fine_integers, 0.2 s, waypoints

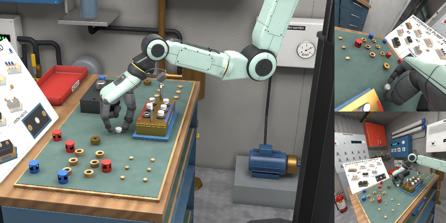R 637 99 39, 1 0 -100, 98 22 1, 13, tips 19 33 148, 21 79 150, 8 52 89, -13 49 79. Base. Camera 672 1443 720, -12 -90 -43, -99 13 1
63749,9910,3870,19587,24458,187,1344,1931,3307,14850,2055,7883,15040,784,5239,8904,-1339,4870,7933,0,0,0

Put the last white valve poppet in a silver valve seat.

63760,9915,3360,19580,24438,229,475,1922,3962,14848,2055,7283,15040,752,5181,8853,-1390,4847,7953,1,0,0
